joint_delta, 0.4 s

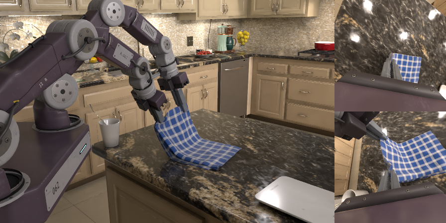R joints -62 53 66 9 25 6, 348 388 134, 22 55 -80, 78 -59 -19, 7. L joints 46 36 90 15 38 -2, 437 513 132, 31 9 -95, 78 -59 20, 5. Torso joints 739. Camera 410 -694 480, -3 96 -28, 100 2 -3

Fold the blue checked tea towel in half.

R438624441446435600500 L560588542517384403495
